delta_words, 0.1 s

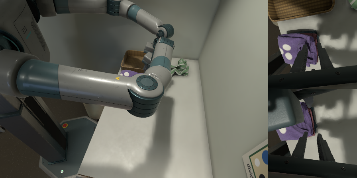R 69 624 641, -24 95 17, 78 30 -55, 29. L 81 624 737, -27 96 5, 94 28 -19, 30. Base. Camera 772, -1 74 67, 100 1 0

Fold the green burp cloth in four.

R right 6 up 10 near 2 cw 1 tipright 2 L right 7 up 9 near 2 tipright 2 B500500500
